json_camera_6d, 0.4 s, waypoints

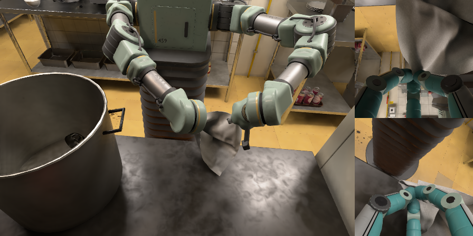R 33 12 749, 4 7 100, 100 2 -4, 0, tips 0 -3 147, 7 4 146, -7 3 146. L 204 -5 727, 4 7 100, -92 39 1, 0, tips 0 6 146, 6 -5 146, -4 -3 147. Camera 693, 3 -72 -70
{"right": {"position": [0.033, 0.012, 0.749], "rotation": [0.026, -0.997, 0.066, 0.999, 0.023, -0.040], "gripper": 0.000, "thumb": [0.000, -0.003, 0.147], "index": [0.007, 0.004, 0.146], "middle": [-0.007, 0.003, 0.146]}, "left": {"position": [0.204, -0.005, 0.727], "rotation": [0.392, 0.916, -0.080, -0.919, 0.394, 0.009], "gripper": 0.000, "thumb": [0.000, 0.006, 0.146], "index": [0.006, -0.005, 0.146], "middle": [-0.004, -0.003, 0.147]}}

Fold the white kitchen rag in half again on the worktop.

{"right": {"position": [0.033, 0.012, 0.749], "rotation": [0.026, -0.997, 0.066, 0.999, 0.023, -0.041], "gripper": 0.045, "thumb": [0.000, 0.027, 0.123], "index": [-0.028, -0.016, 0.113], "middle": [0.028, -0.017, 0.112]}, "left": {"position": [0.204, -0.005, 0.727], "rotation": [0.393, 0.916, -0.081, -0.919, 0.395, 0.010], "gripper": 0.045, "thumb": [0.000, -0.024, 0.125], "index": [-0.028, 0.016, 0.113], "middle": [0.032, 0.018, 0.110]}}
